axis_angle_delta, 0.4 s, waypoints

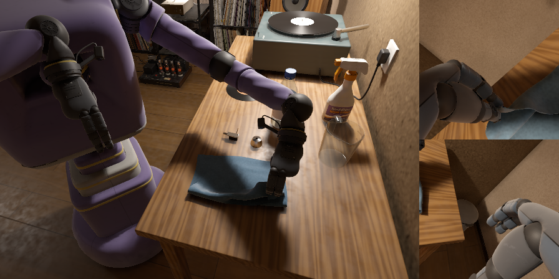R 409 59 221, 0 0 -100, 100 0 0, 83, tips 17 -11 104, 26 92 107, 7 92 107. L 644 375 62, 19 -21 -96, -66 70 -29, 0, tips 16 -36 107, 26 -45 108, 7 -45 108. Camera 883 89 566, -65 33 -69, 48 87 -4

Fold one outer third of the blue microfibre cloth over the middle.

right position: 0.0 0.0 0.0; rotation: 0.86 -0.51 0.10 0.1
left position: 1.7 -2.1 -2.0; rotation: 0.71 0.71 0.00 8.2; thumb: 0.5 -3.4 -1.7; index: 0.0 2.3 -1.4; middle: 0.0 1.4 -0.7
